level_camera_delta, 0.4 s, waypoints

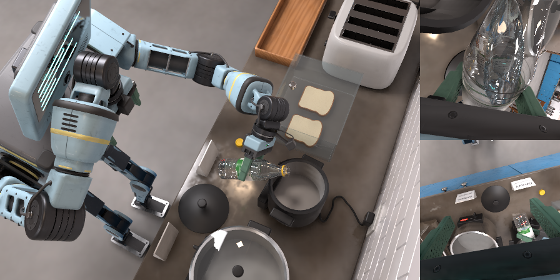R -290 895 515, 0 100 0, 43 0 90, 110. L 8 1179 480, -36 66 -66, -45 -74 -50, 64. Camera 1367, -8 89 45, 100 9 0

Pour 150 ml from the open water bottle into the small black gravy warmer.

R500500500 L499498500500500501490
